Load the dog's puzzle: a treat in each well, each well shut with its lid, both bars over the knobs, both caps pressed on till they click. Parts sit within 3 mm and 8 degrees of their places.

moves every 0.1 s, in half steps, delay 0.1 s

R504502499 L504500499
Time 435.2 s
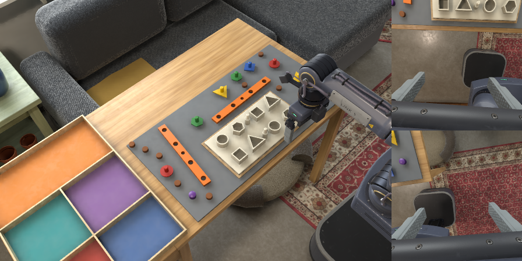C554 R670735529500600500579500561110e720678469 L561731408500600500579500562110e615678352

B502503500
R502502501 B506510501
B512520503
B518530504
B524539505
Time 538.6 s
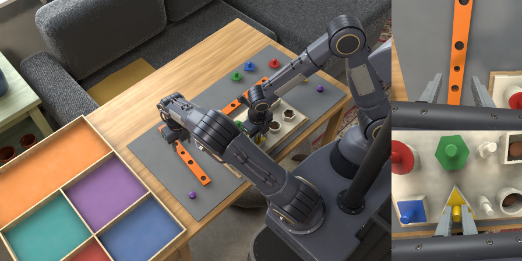C554 R534799447500600501575500566015e590685453 L466795441500600500582499557050e499695384

R503504500
R503504500
hold
hold
R503498500
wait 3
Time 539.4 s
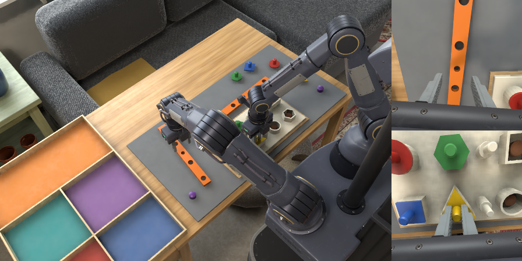C554 R534799448500600501575500566015e590685453 L466795441501600500582499557050e499695384

R501500498500500500515
hold
hold
hold
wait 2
R503490500500500500504
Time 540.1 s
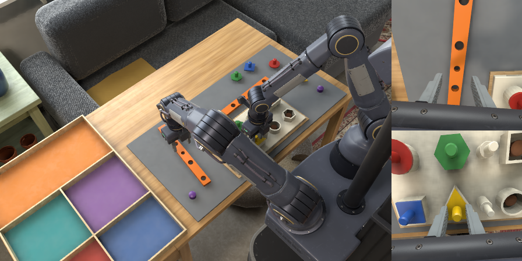C554 R534800447500600501575500566030e589685453 L466795441500600500582499557050e499695384

R503480500
R503466503
R503456508
R501450530
R501456554
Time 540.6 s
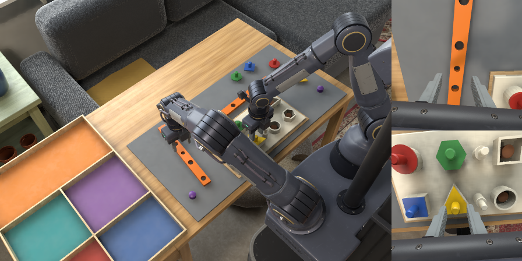C554 R534792449500600501575500566034e593683453 L466795441501600500582499557050e499695384

R504472578500498500500
R508488589500494500500
R507498596500490500500
R504500596500488500500
R504500593500484500500
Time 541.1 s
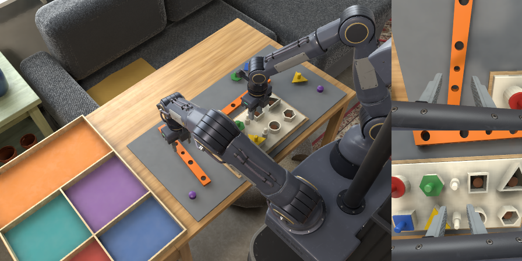C554 R535787470500600500572500570034e599684461 L466795441500600500582499557050e499695384

R504500593500480500500
R507500593502478501500
R507498596502476501500
R507498596502474501500
R504500596500474500500
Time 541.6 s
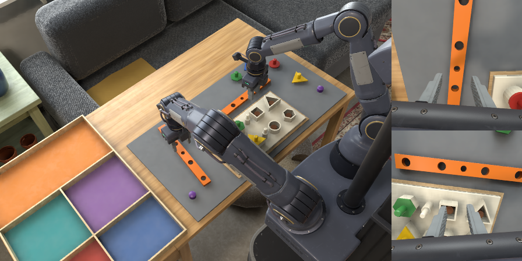C554 R535787495500600500557500582034e600688472 L466795441500600500582500557050e499695384

R504500596500474500500
R506498597500474500500
R505498595502474501500
R504498596502476501500
R503500595502478501500
